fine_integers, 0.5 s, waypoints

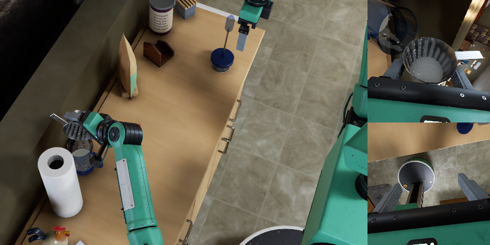R 477 -280 451, 0 0 -100, 0 -100 0, 110. L 847 30 183, 82 -17 -55, 57 5 82, 79. Camera 357 703 1542, 13 -50 -85, -93 -37 7
47709,-28023,45137,-31408,-2,33,11000,84741,3045,18256,16192,15456,6772,7859

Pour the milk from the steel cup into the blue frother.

47693,-28038,45142,-31411,-2,16,11000,83537,1716,18587,21029,13744,9093,6907
